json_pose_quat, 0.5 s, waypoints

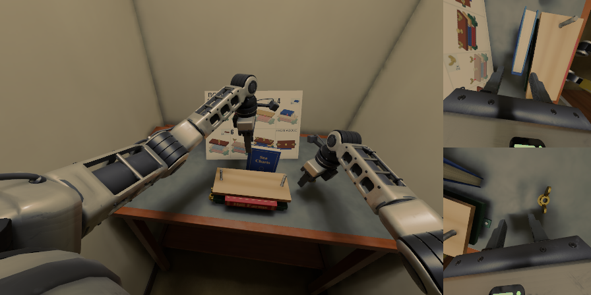R 606 -63 59, 12 15 -98, 80 -60 0, 44. L 586 158 164, 4 -18 -98, -98 -22 0, 52. Base. Head 26 40. Camera 116 38 542, 69 34 -64, 44 -90 0
{"right": {"position": [0.606, -0.063, 0.059], "rotation": [0.042, -0.892, -0.443, -0.087], "gripper": 0.044}, "left": {"position": [0.586, 0.158, 0.164], "rotation": [0.058, 0.778, -0.621, 0.070], "gripper": 0.052}, "base": [0.000, 0.000, 0.000], "head": [0.459, 0.693]}

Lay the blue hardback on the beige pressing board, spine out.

{"left": {"position": [0.586, 0.157, 0.147], "rotation": [0.058, 0.778, -0.621, 0.071]}, "base": [0.000, 0.000, -0.001]}
